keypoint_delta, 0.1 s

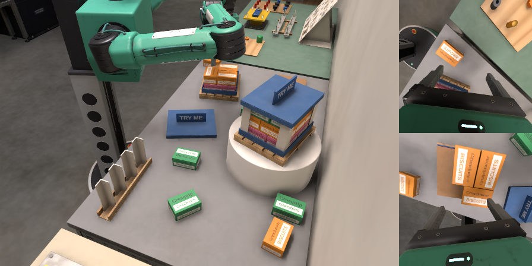R 50 614 1219, -1 100 0, 19 1 -98, 103. L 133 630 1452, 0 100 -1, 99 0 16, 106. Base. Camera 778, 0 66 75, 100 0 0

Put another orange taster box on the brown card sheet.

R496480450500499499500499499 L469523500501500468498500530 B500500500
